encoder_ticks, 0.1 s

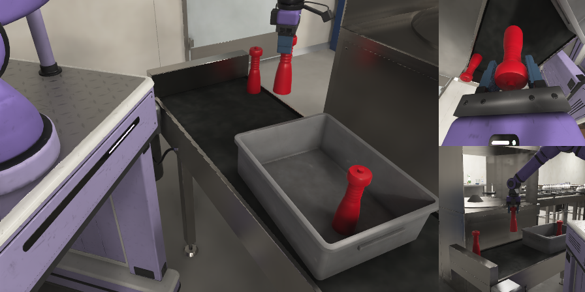R joints -61 57 -1 74 1 49 60, 607 587 282, 0 0 -100, -1 -100 0, 48. Camera 698 -404 654, -22 77 -60, 96 28 0
1356,2696,2035,2888,2061,2603,2733,48

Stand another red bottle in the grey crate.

1393,2652,2035,2957,2062,2580,2705,38
